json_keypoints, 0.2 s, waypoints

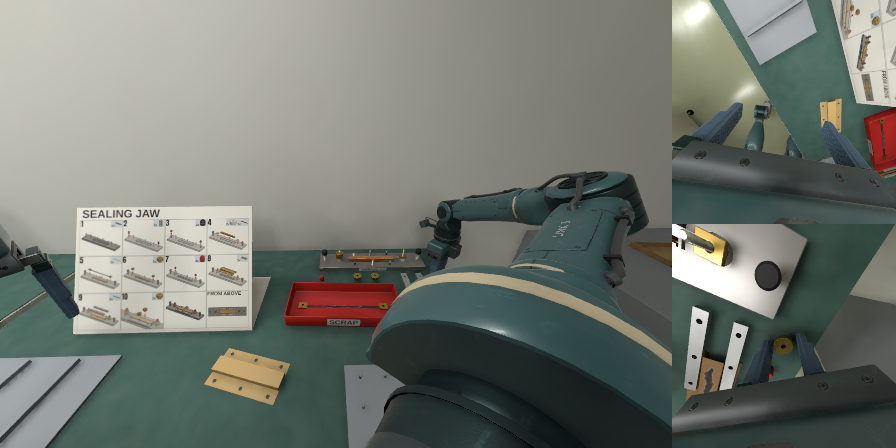R 186 -709 848, -1 0 -100, -22 -97 0, 34. L 479 43 1088, 0 0 -100, 0 -100 0, 110. Base. Head -51 28. Camera 86 -71 1313, 55 -69 -47, -78 -63 0
{"right": {"points": [187.6, -709.2, 968.3, 191.9, -683.1, 848.2, 179.9, -735.3, 848.4]}, "left": {"points": [478.6, 43.4, 1207.6, 478.6, -21.6, 1087.6, 478.6, 108.4, 1087.6]}, "base": [0.0, 0.0, 0.000], "head": [-0.895, 0.484]}

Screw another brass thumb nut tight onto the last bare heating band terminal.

{"right": {"points": [187.5, -709.1, 968.6, 190.3, -689.6, 848.6, 181.3, -728.8, 848.7]}, "base": [0.1, 0.2, 0.000]}
